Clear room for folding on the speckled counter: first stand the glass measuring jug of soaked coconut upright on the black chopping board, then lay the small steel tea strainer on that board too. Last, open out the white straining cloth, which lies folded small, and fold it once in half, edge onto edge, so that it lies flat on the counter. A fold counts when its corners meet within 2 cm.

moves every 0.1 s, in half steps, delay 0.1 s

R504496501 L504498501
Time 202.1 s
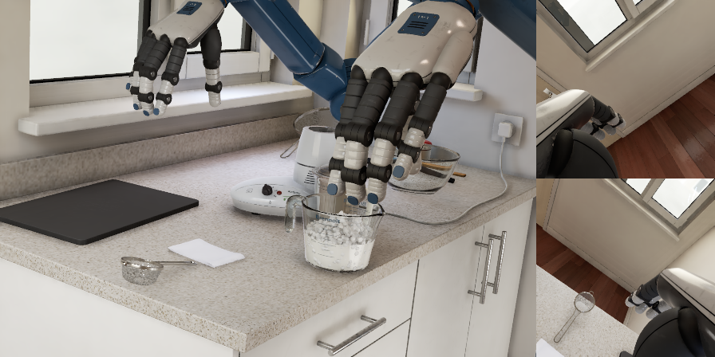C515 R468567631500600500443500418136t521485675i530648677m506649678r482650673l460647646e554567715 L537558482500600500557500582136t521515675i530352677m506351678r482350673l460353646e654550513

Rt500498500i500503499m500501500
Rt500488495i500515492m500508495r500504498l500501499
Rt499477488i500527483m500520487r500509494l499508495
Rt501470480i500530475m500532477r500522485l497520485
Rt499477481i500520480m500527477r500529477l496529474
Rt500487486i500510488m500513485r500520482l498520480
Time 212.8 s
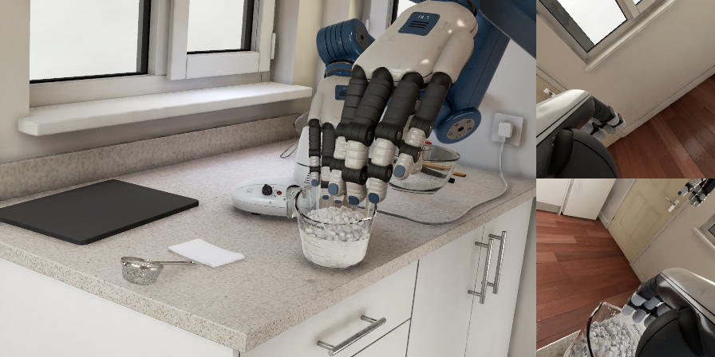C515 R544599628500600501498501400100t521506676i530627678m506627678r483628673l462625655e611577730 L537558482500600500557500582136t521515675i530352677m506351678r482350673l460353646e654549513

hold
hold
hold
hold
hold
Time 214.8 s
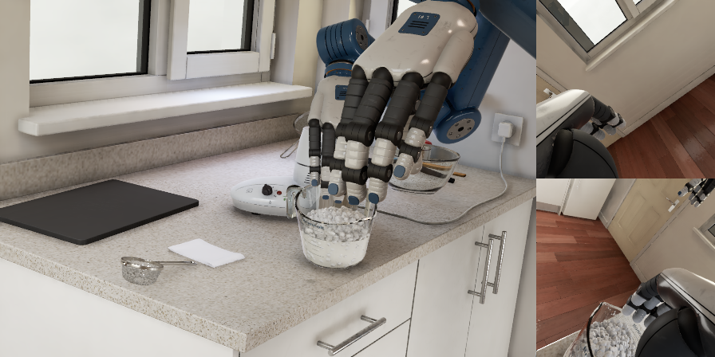C515 R544599628500600501498501400100t521506677i530627678m506627678r483628673l462625655e611577730 L537558482500600500557500582136t521515675i530352677m506351678r482350673l460353646e654549513

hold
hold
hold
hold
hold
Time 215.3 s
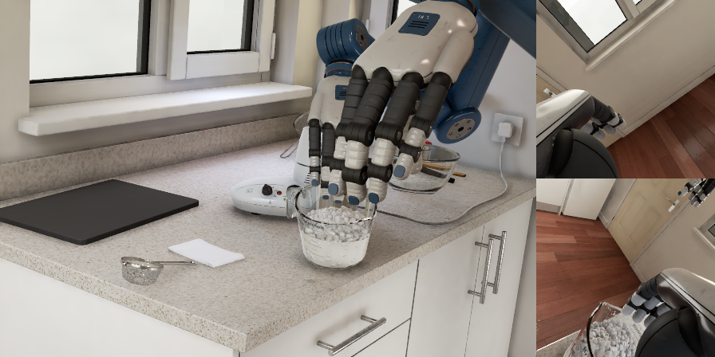C515 R544599628500600501498501400100t521506677i530627678m506627678r483628673l462625655e611577730 L537558482500600500557500582136t521515675i530352677m506351678r482350673l460353646e654549513

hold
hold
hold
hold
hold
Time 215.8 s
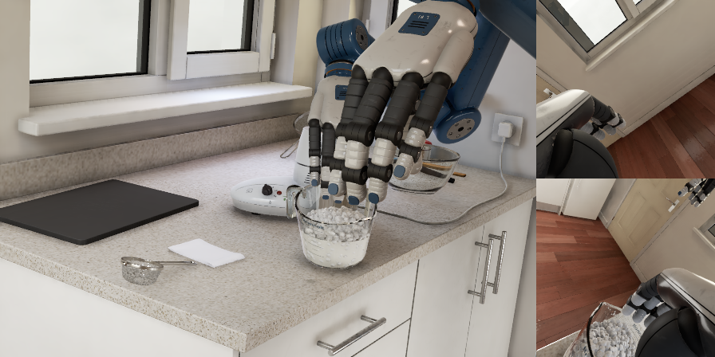C515 R544599628500600501498501400100t521506677i530627678m506627678r483628673l462625655e611577730 L537558482500600500557500582136t521515675i530352677m506351678r482350673l460353646e654549513

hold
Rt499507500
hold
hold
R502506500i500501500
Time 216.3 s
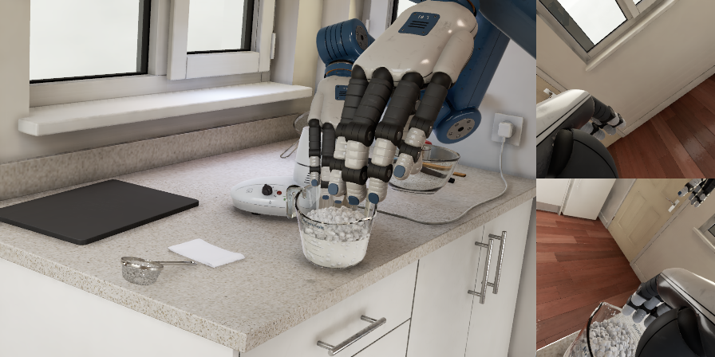C515 R544599628500600501498501400100t521506676i530627678m506627678r483628673l462625655e611577730 L537558482500600500557500582136t521515675i530352677m506351678r482350673l460353646e654549513

R502512501t499503501i500504500m500504500r500504500l499508497
R503514503t499499501i500508500m500507500r500508500l499509497
R500514502t498496501i500510500m500510500r500510500l500509497
R500514502t498495501i500510500m500510500r500510500l500510496
R500514502t498495500i500510500m500510500r500510500l499510495
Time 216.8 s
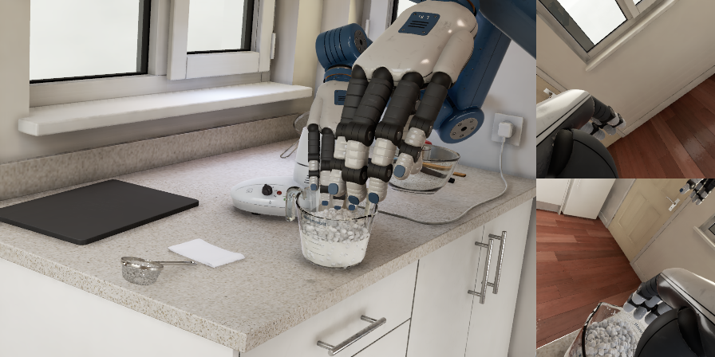C515 R543602628500600501498501400123t522492676i530637678m506637678r483638673l462634652e612577730 L537558482500600500557500582136t521515675i530352677m506351678r482350673l460353646e654549513

R502514501t499495499i500509499m500510500r500510500l499510495
R503512503t498495498i500509497m500511498r500510498l499513493
R503512503t498493496i500509495m500511496r500510496
R503512503t500490495i500509495m500511495r500510494l499513491
R503512505t501489494i500515492m500510494r500511493l500510493
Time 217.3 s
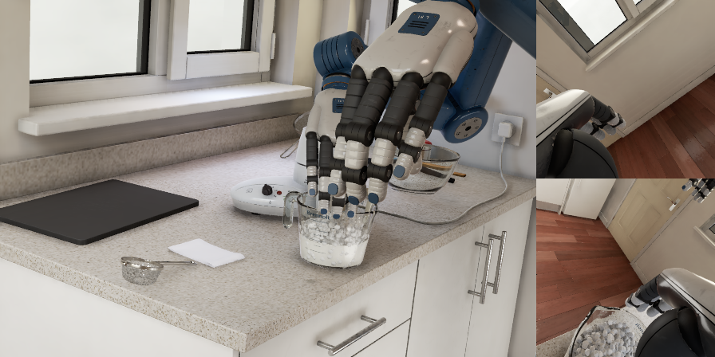C515 R543605629500600500499500400136t520480673i530647677m505653676r482653671l461649645e615577731 L537558482500600500557500582136t521515675i530352677m506351678r482350673l460353646e654549513

R503512505t501491494i500511493m500510493r500510493l500510493
R501512506t501494495i500513491m500508494r500508494l500507495
R501510506i500508494l499506495
R503506503r500502499l499505496
hold
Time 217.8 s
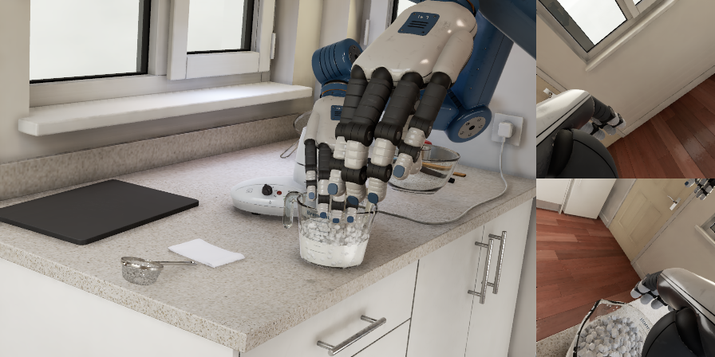C515 R543609630500600500499500400136t522467664i530666666m505667666r482667661l460662635e617576731 L537558482500600500557500582136t521515675i530352677m506351678r482350673l460353646e654549513

hold
hold
R501504504
R498510507
R496512507
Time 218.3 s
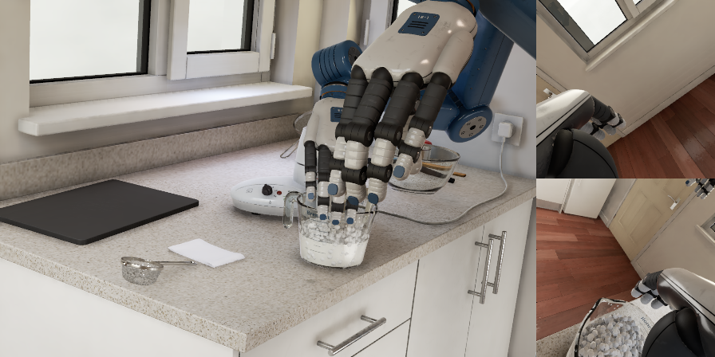C515 R543610631500600500499500400136t522467664i530667665m505667666r482668661l460664633e617576731 L537558482500600500557500582136t521515675i530352677m506351678r482350673l460353646e654549513

R496508507
R499504504
hold
hold
hold
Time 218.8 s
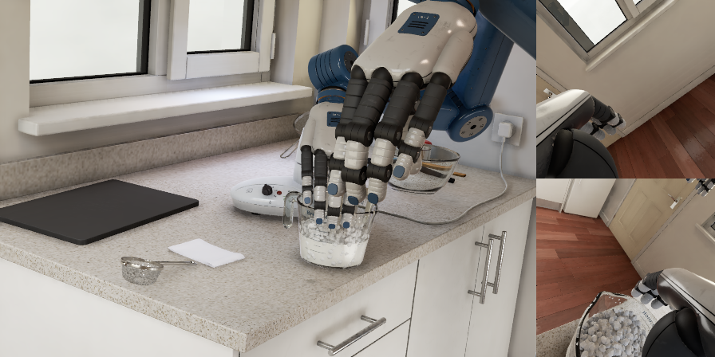C515 R542612632500600500499500400136t522467664i530667665m505667666r482668661l460664633e618576732 L537558482500600500557500582136t521515675i530352677m506351678r482350673l460353646e654549513

Rt500503502i500495503m500496503r500496503l500495504
Rt500507505i500492506m500492506r500493505l500492507
Rt500510507i500489507m500490507r500490507l500491507
Rt500509506i500489507m500489507r500490507l500492506
Rt500506504i500489506m500489506r500490506l500491506
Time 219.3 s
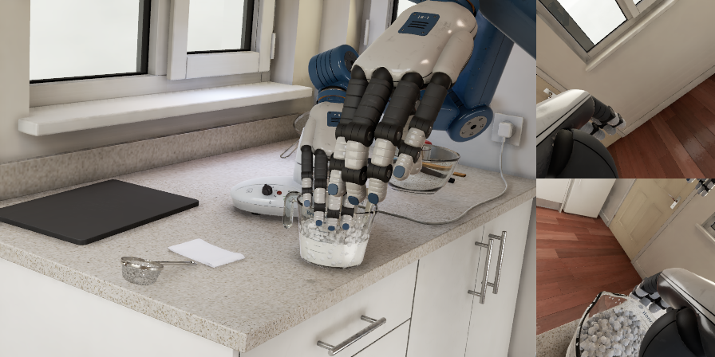C515 R542612632500600500499500400136t521475670i530657672m505658673r482659667l460654641e618576732 L537558482500600500557500582136t521515675i530352677m506351678r482350673l460353646e654549513

Rt500505503i500489505m500489504r500489504l500491505
Rt501501500i500498500m500490502r500489502l500493504
Rm500490500r500489501l501494503
Rt501504501i500496501m500501499r500497500l500499501
Rt500513504i500492503m501500500
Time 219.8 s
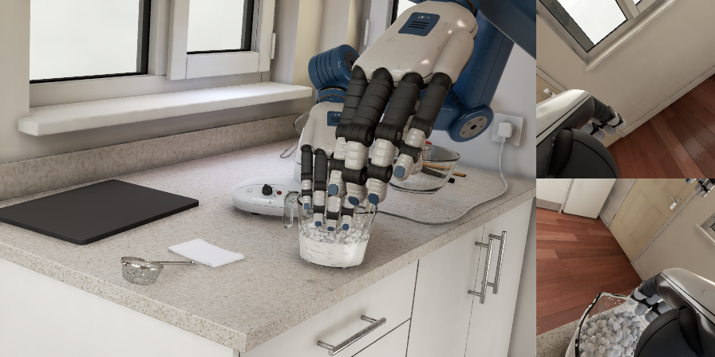C515 R542612631500600500499500400136t521477672i530653674m505645678r482641673l460641649e618576732 L537558482500600500557500582136t521515675i530352677m506351678r482350673l460353646e654549513

Rt500513505m500499501
Rt500512504i500491503m500496501
Rt500513504
R502498500t500514504i499490504
R502494500t500515504m500495501
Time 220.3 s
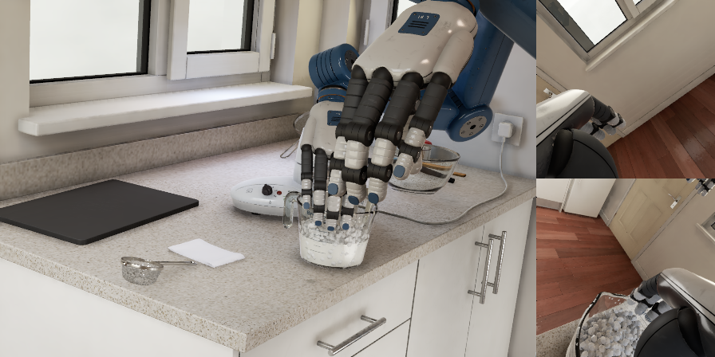C515 R542611632500600501499501400136t521479673i530653675m505647678r482643673l460643648e617576732 L537558482500600500557500582136t521515675i530352677m506351678r482350673l460353646e654549513

R502488500t500516504i499488504
R502484500t500517505i499486505e492506494
R502480500
R502478500t499518505i499487504m501494500
R502480501
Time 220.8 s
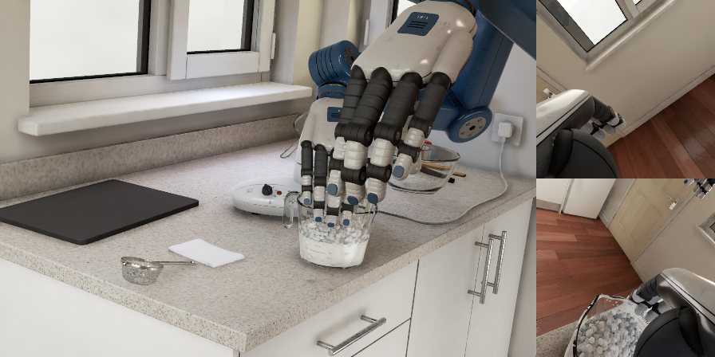C515 R541609632500600500499500400136t521480674i530652676m505647678r482643673l460643648e617576731 L537558482500600500557500582136t521515675i530352677m506351678r482350673l460353646e654549513

R502480501t499519504m501493500
R502482501t499520504i499490503m501492500
Rt499520504i499490503m501491500
R504490499t498520505i499489503m501490501
Rt498521505
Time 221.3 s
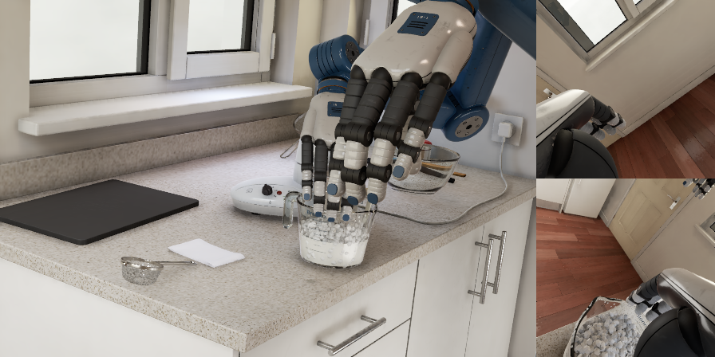C515 R541607632500600501499501400136t521482674i530650676m506647678r482643673l460643648e616576732 L537558482500600500557500582136t521515675i530352677m506351678r482350673l460353646e654549513

Rt498523505i499489503m500489501
Rt500512503i500495502m500495501
Rt501500500i500501500m500501500
Rt500499500r500501500
Ri500501499m500500499l500501499
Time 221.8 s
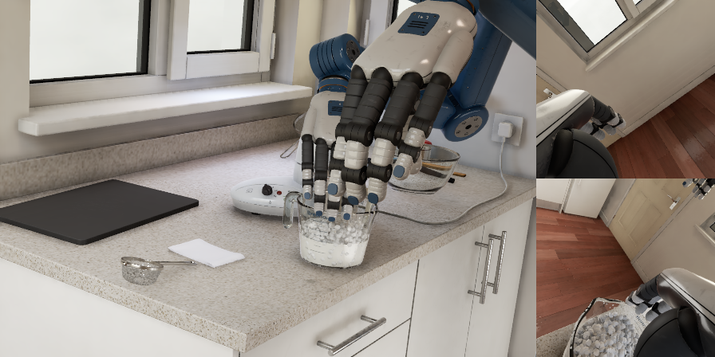C515 R541606631500600501499501400136t521481674i531650677m505649678r482643673l460643648e615576732 L537558482500600500557500582136t521515675i530352677m506351678r482350673l460353646e654549513

Rt500499500m500500499r500502500
Rt500499499i500504498m500501499r500502500l500502499
Rt500496499i500505497m500505498r500505500l500505497
Rt500493496i500514491m500508496r500512496l500508495
Rt500491495i500520485m500510494r500514494l500511493
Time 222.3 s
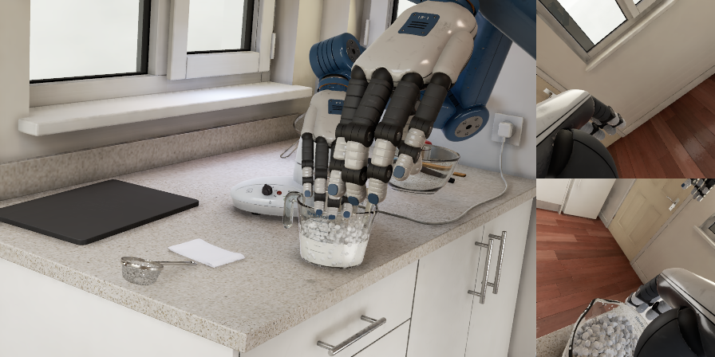C515 R541606631500600500499500400136t521479673i530648677m505651677r482646673l460645647e616576732 L537558482500600500557500582136t521515675i530352677m506351678r482350673l460353646e654549513

Rt500493495i500515487m500509494r500511494l500510493
Rt500498497i500505497m500505497
Rt500501499i499497503m500501499
Ri499495505
Ri500496503
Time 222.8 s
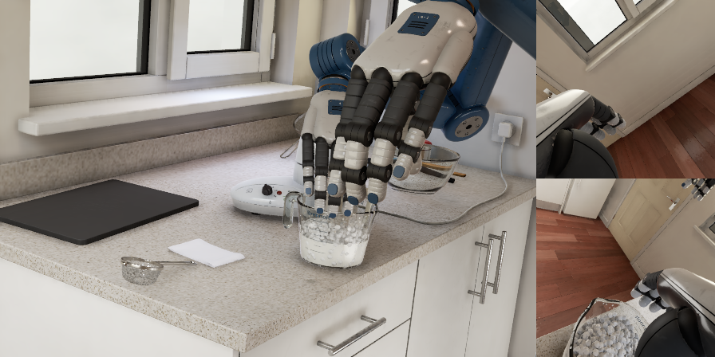C515 R541606632500600500499500400136t521472668i530664666m505662670r482662666l461655641e616576732 L537558482500600500557500582136t521515675i530352677m506351678r482350673l460353646e654549513

R502502501i500497502
R504510501
R504516501i500499501
R502516501
R503516503
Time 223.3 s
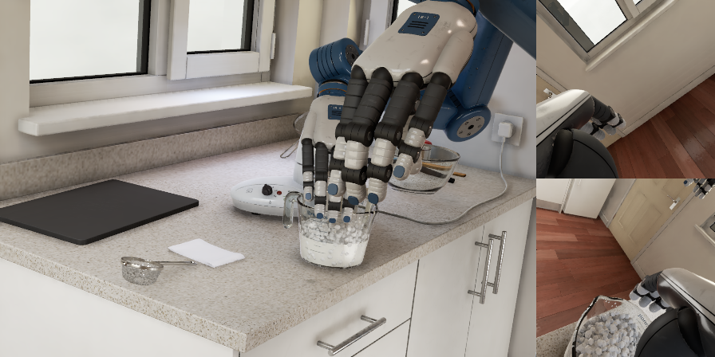C515 R542609632500600500499500400136t521472668i530661669m505662670r482662666l461655641e617576732 L537558482500600500557500582136t521515675i530352677m506351678r482350673l460353646e654549513

R503516503
R502512501
R504504501
hold
hold
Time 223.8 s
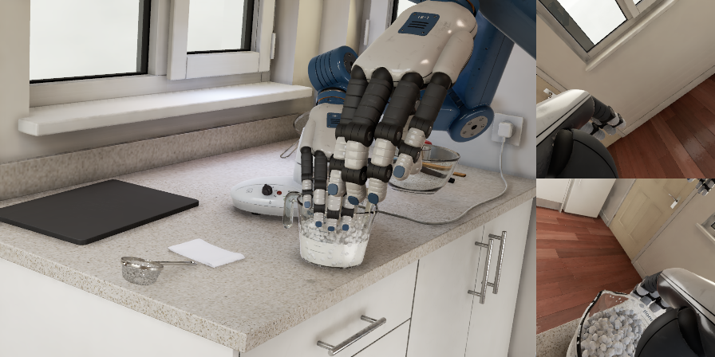C515 R542613632500600500499500400136t521472668i530661670m505661670r482662666l461655641e618576732 L537558482500600500557500582136t521515675i530352677m506351678r482350673l460353646e654549513

hold
Rt500503502i500497502m500497502r500496502l500490506
Rt500507505i500493505m500494505r500493505l500488508
Rt500510506i500490506m500491506r500490506l499489506
Rt500511506i500489506m500490506r500490504l499493503
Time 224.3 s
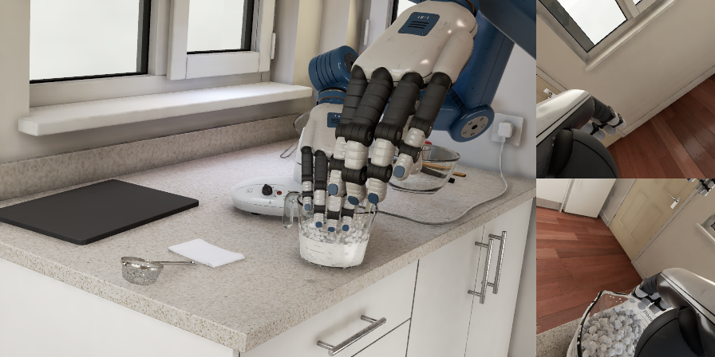C515 R542612632500600500499500400136t521477671i530657673m505657674r482656669l461643648e618576732 L537558482500600500557500582136t521515675i530352677m506351678r482350673l460353646e654549513

Rt500507503i500498500m500489503r500489502l500498501
Rt501500499i500498500m500489501r500490501l500502500
Rt501501499m500498500r500490500
Rt501521507i500488505m501497501r500501500l500503498
Rt500537509i499480507m501493502
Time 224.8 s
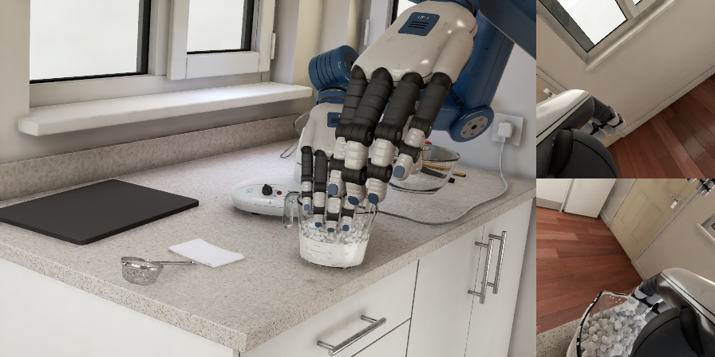C515 R542612632500600500499500400136t521478672i530655673m505647678r482640672l460640650e618576732 L537558482500600500557500582136t521515675i530352677m506351678r482350673l460353646e654549513

Rt500550508i499474507m500488501
Rt500549508r500500501
Rt500547507i499472507m500486501r500497501
R501504498i499473507r500495501
hold
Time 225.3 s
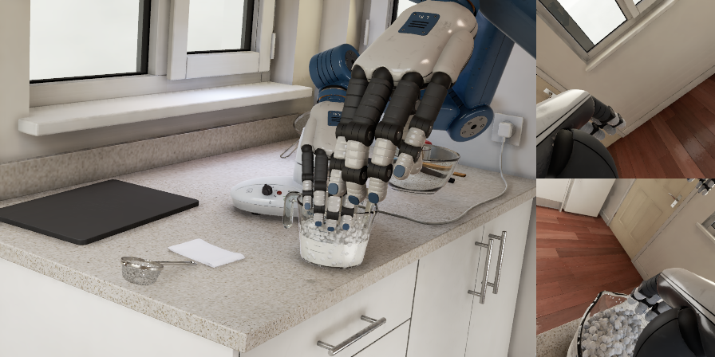C515 R542612632500600501498501400136t521481674i530654674m505648678r482643673l461638650e618576732 L537558482500600500557500582136t521515675i530352677m506351678r482350673l460353646e654549513

hold
Rm501486501r500499500
hold
hold
hold
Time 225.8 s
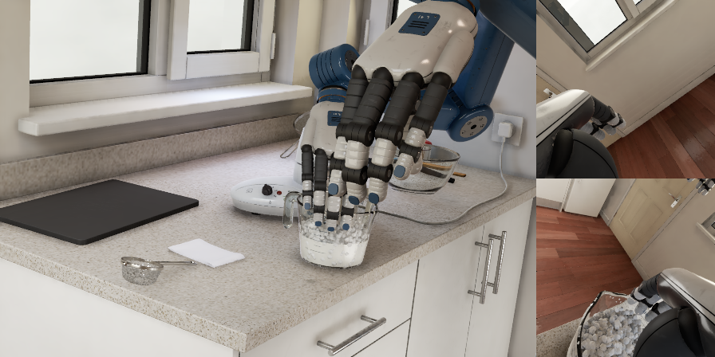C515 R542612632500600501498501400136t522481674i530654674m505648678r482642673l461638650e618576732 L537558482500600500557500582136t521515675i530352677m506351678r482350673l460353646e654549513

hold
hold
hold
hold
R501502498
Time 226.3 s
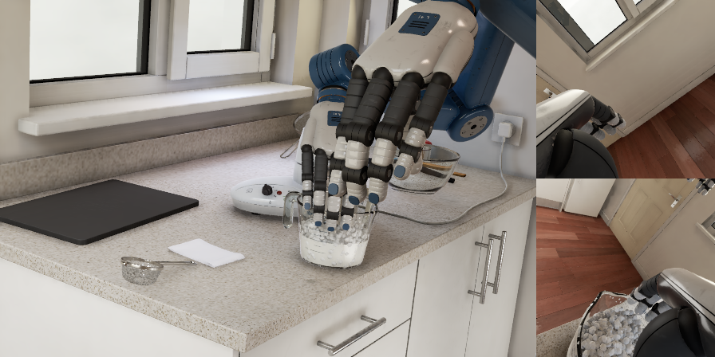C515 R542612632500600501498501400136t522481674i530654674m505648678r482642673l461638650e618576732 L537558482500600500557500582136t521515675i530352677m506351678r482350673l460353646e654549513

hold
R501500498
R501498498
R501496498
R501494498
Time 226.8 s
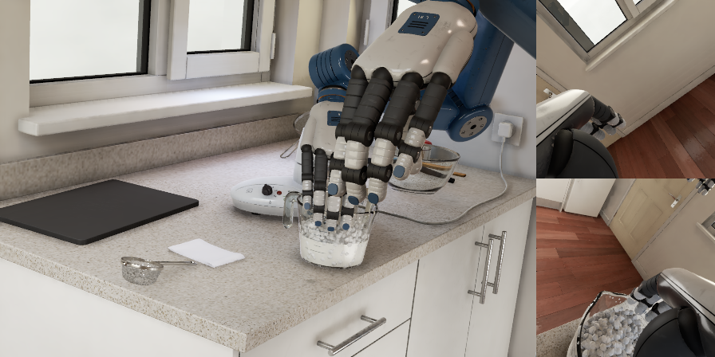C515 R542612632500600501498501400136t522481674i530654674m505648678r482642673l461638650e618576732 L537558482500600500557500582136t521515675i530352677m506351678r482350673l460353646e654549513

R501492498t499546507
hold
hold
R502488500
R502486500
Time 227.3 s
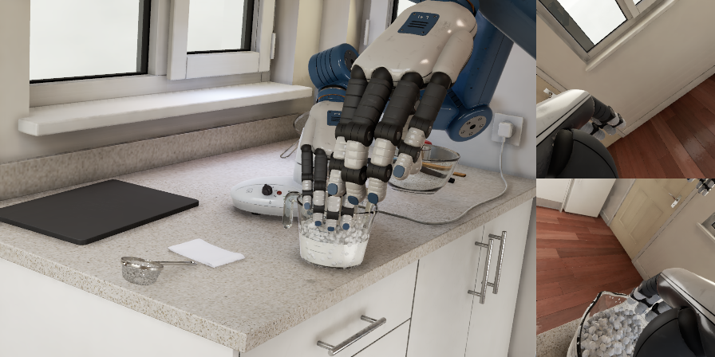C515 R542612632500600501498501400136t522481674i531654674m505648678r482642673l461638650e618576732 L537558482500600500557500582136t521515675i530352677m506351678r482350673l460353646e654549513

R501484498
R504482499
R504482501
R504482501t500544507i498473507m500485501r501498501
R504482499
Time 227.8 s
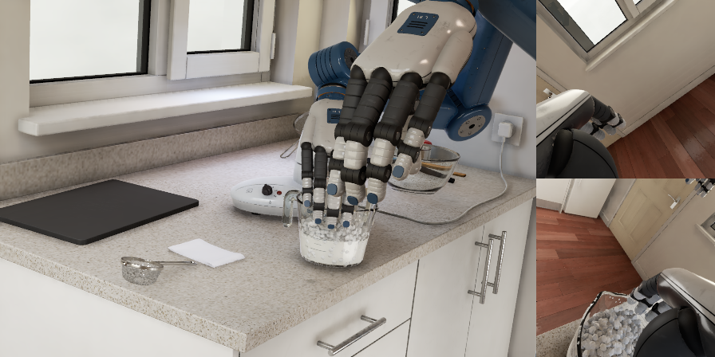C515 R542610632500600500499500400136t521481674i531654674m506648678r482643673l461638650e617576732 L537558482500600500557500582136t521515675i530352677m506351678r482350673l460353646e654549513

R502482500r501496501
R502474501e492506494
Re492506494
R504482499
hold
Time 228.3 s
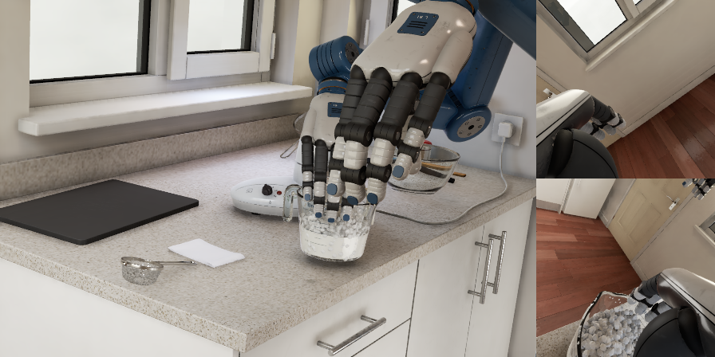C515 R541608632500600500498500400136t521481674i530655674m505648678r482642674l461638650e617576732 L537558482500600500557500582136t521515675i530352677m506351678r482350673l460353646e654549513

hold
hold
R488486503
R472484505499504502500
R456480507499506502500
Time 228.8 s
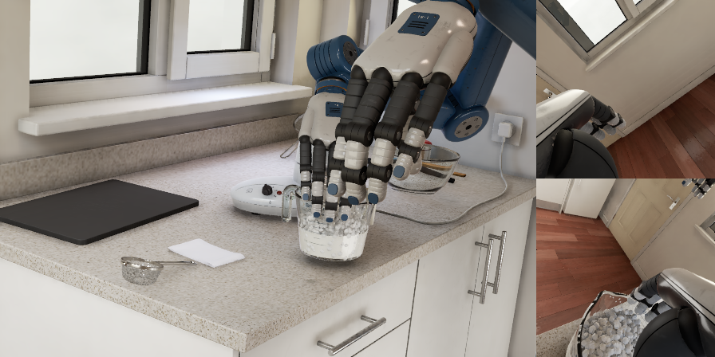C515 R540607632500600500498500400136t522481674i530655674m505648678r482642674l461638650e616576732 L537558482500600500557500582136t521515675i530352677m506351678r482350673l460353646e654549513

R449478509500506500500
R441478511500506500500
R437478512500506502500
R437478512501506504500e447504487
R438478516500508502500e451504488
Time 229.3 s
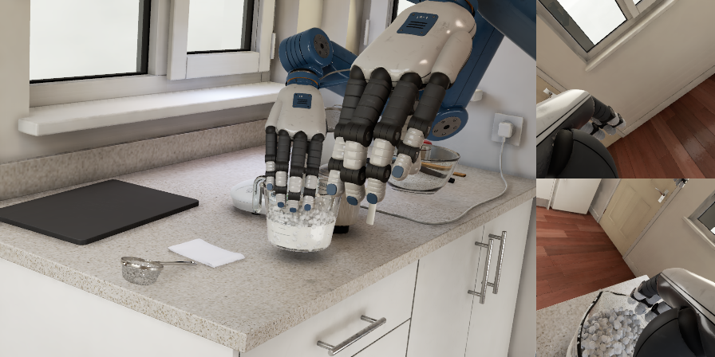C515 R524605635501600500493500400136t522481674i530655674m505648678r482642674l461638650e604576731 L537558482500600500557500582136t521515675i530352677m506351678r482350673l460353646e654549513

R437480518500508502500
R433482521500508502500t499543507
R428482525501510504500
R425486531501510504500
R422486534500512502500
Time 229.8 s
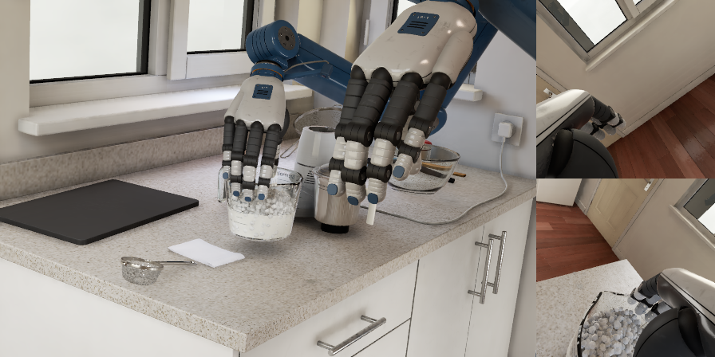C515 R504603640501600500485500401136t521481674i530655674m505648678r482642674l461638650e592575729 L537558482500600500557500582136t521515675i530352677m506351678r482350673l460353646e654550513

R424488534500512502500e453496487
R426486535501510504500
R429486539501510504500
R430488542501512504500
R433490546501512504500
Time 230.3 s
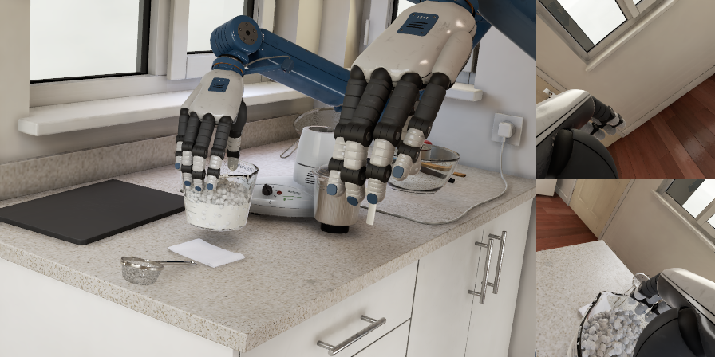C515 R483603650501600500475500403136t521481674i530654674m505648678r482642674l461638650e581573727 L537558482500600500557500582136t521515675i530352677m506351678r482350673l460353646e655550513

R434488550501510504500
R436486556501510504500t500542507m501485501r501496501
R439484559501510504500
R445484559501510504500
R448484563501510504500
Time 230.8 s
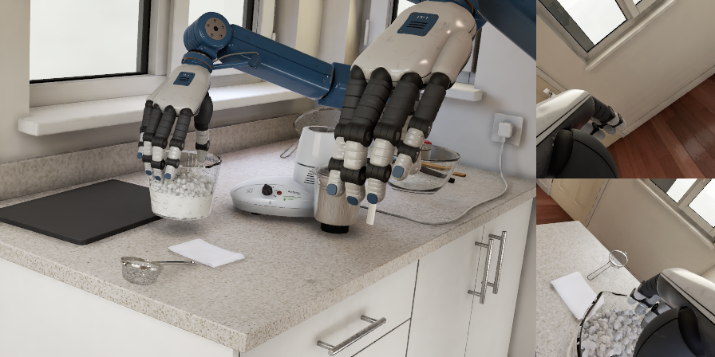C515 R465603665501600499466500406136t521481674i530654674m505648679r482642674l461638650e573569728 L537558482500600500557500582136t521515675i530352677m506351678r482350673l460353646e655550513

R448486565502508501500
R449486567502508501500
R449486567501510504500
R449486567501510504500
R451486566503508503500
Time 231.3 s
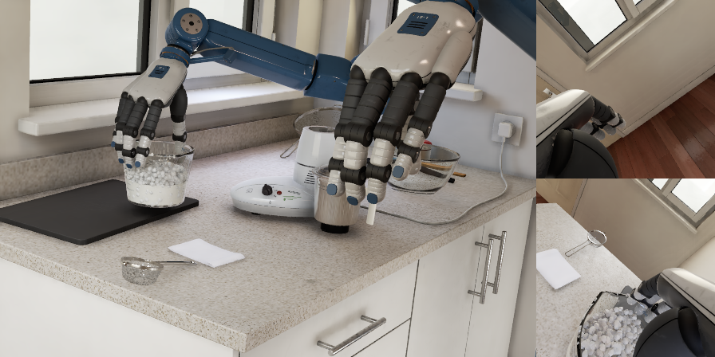C515 R450603682501600499458499409136t521481674i530654674m505648679r482642674l461638650e566564729 L537558482500600500557500582136t521515675i530352677m506351678r482350673l460353646e655550513

R454486563503508503500
R457486558503508503500
R463486551502508501500
R469486541502506501500
R479492530503504503500
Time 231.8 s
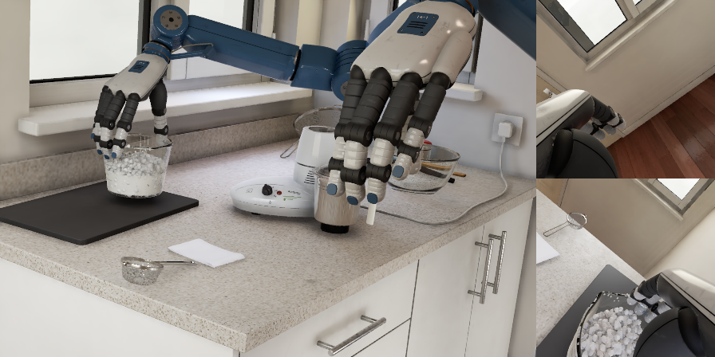C515 R438604698501600499451500413136t521481674i530654674m505648679r482642674l461638650e557558729 L537558482500600500557500582136t521515675i530352677m506351678r482350673l460353646e655550513

R488502519
R498508509t500541507i497472507
R502508501
R504504499
R504500499
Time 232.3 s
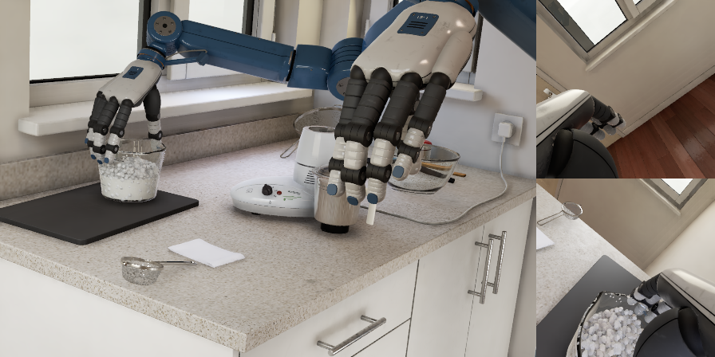C515 R434608701500600500450500413136t522481674i530654674m505648679r482642674l461638650e555557728 L537558482500600500557500582136t521515675i530352677m506351678r482350673l460353646e655550513

hold
R504496501
hold
hold
R504506501t499530507i498479506m501489501r501497500l499504498
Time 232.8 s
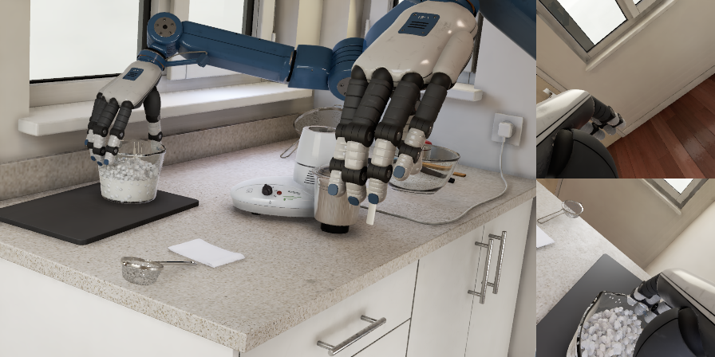C515 R434608701500600501450501413136t522481674i530654674m505648679r482642674l461638650e555557728 L537558482500600500557500582136t521515675i530352677m506351678r482350673l460353646e655550513

Rt500510503i499493502m500496500r500499500l500501499
Rt500501500i500501500m500501500r500501500
Rt500502501
Rt500502501i500500499m500501499r500502500
R504502501t500501501i500500499m500501499l499506498
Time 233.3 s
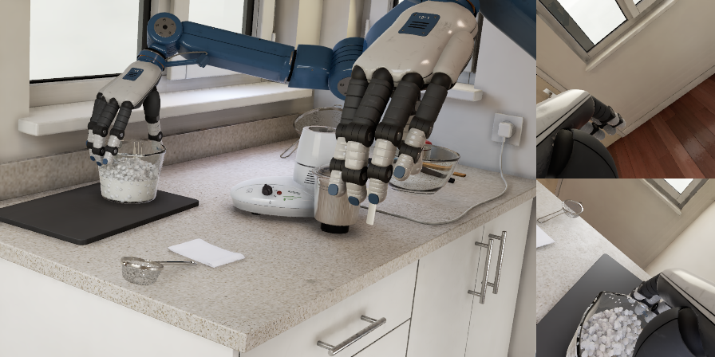C515 R434609701500600501451500413136t522477672i530658673m505649679r482643674l462634652e554557728 L537558482500600500557500582136t521515675i530352677m506351678r482350673l460353646e654550513

R504484501t500499499i500501498m500503498r500503500l499507497
R504458501t499494495i500505496m500508495r500510496l499509496
R504436499500502500500t499493493i500507495m500511493r500516492l499510494
R506430492500504498500t497493494i500508494m501512492r501511493l500510494
R510446466500514498500t497495496m501509494r500511493l499515490
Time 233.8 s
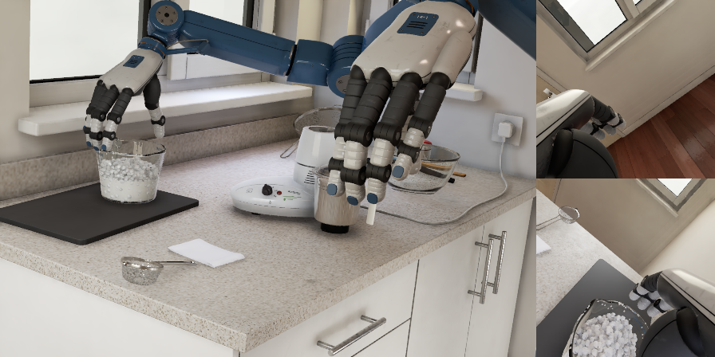C515 R434600701500600500450500414136t521471667i530663668m505660671r482657668l461645647e554556729 L537558482500600500557500582136t521515675i530352677m506351678r482350673l460353646e655550513

R513468439500526500500t501497498r500509495l500512492
R515488420500532500500i499500500
R513494414498534500500i500499501l499506495
R514498416498536500500l499506495
R516500417498536500500
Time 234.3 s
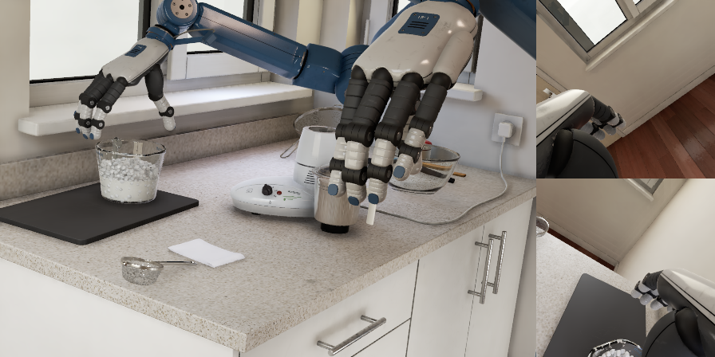C515 R437594683500600500429501430136t522468664i530666666m506666667r482667662l461660636e559561727 L537558482500600500557500582136t521515675i530352677m506351678r482350673l460353646e655550513

R516500416499534502500
R516500416500534502500e501536456
R518500415500534500500e497534449
R519502413498534500500e494534446
R519506413500532502500e493532442
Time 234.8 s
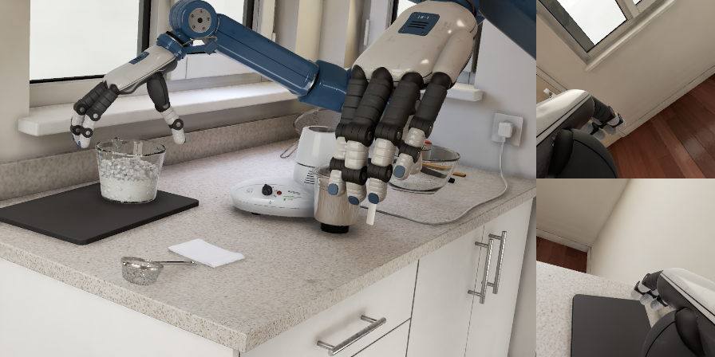C515 R440595663501600500411501455136t522467664i530665666m506666667r482667662l460664634e561570718 L537558482500600500557500582136t521515675i530352677m506351678r482350673l460353646e654550513

R521510412500532502500e492532436
R523508412500534500500
R524512409500534500500
R524514409500534500500
R526516409500534500500
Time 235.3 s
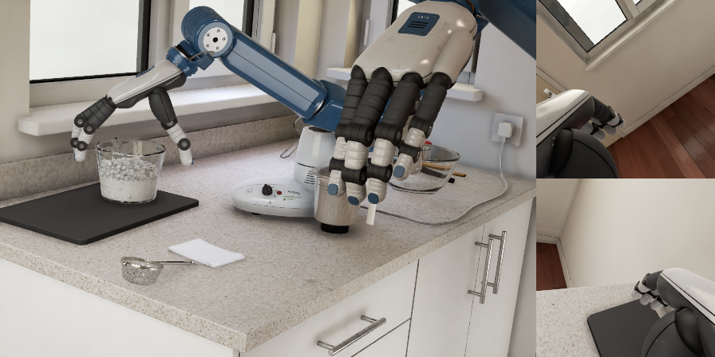C515 R444598639500600500401500487136t522467664i530665666m506666667r482667662l460664634e561579701 L537558482500600500557500582136t521515675i530352677m506351678r482350673l460353646e654550513

R526518409502534500500
R526520409502532500500
R528520408502532500500
R530520408502534500500
R530520408502534500500
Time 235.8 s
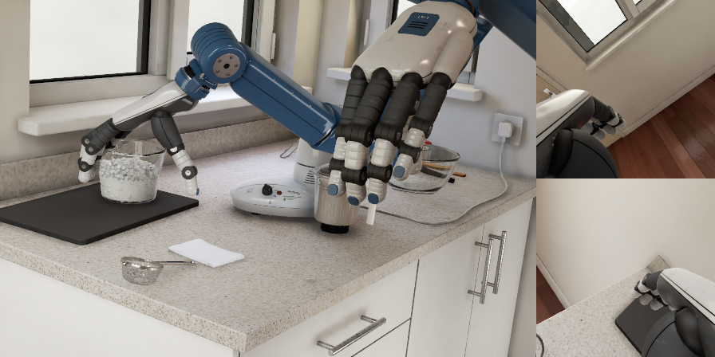C515 R451603614500600500402500520136t522467664i530665666m506666667r482667662l460664634e560587676 L537558482500600500557500582136t521515675i530352677m506351678r482350673l460353646e654550513

R530520408500534498500
R527520411500532498500e496498396
R524518417502530500500e494492403
R521514435502524500500
R515510455500516500500
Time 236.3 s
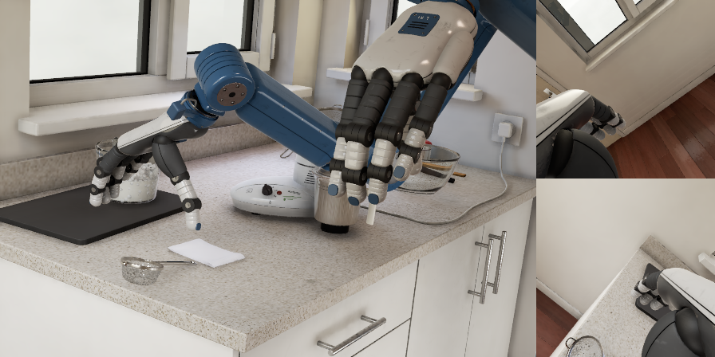C515 R457609590500600500414500551136t522467664i530665666m506666667r482667662l460664634e561588649 L537558482500600500557500582136t521515675i530352677m506351678r482350673l460353646e654550513

R511504479500508498500
hold
hold
hold
hold
